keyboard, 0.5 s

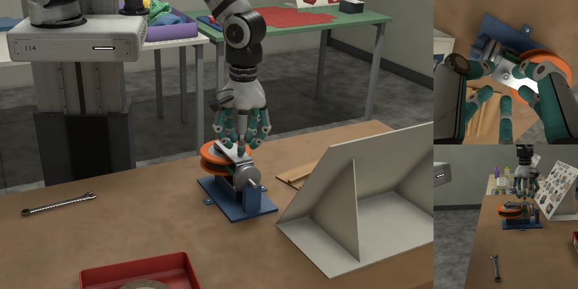R 58 509 1037, 0 100 0, 3 0 100, 44, tips 0 -36 147, 26 -8 147, 16 22 147, -15 22 147, -26 -8 147. Camera 664, 0 45 89, 100 -1 0

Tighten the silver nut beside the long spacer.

> f2 q33 x14 thumb 0 7 0 index 0 -1 0 middle -1 0 0 ring -1 0 0
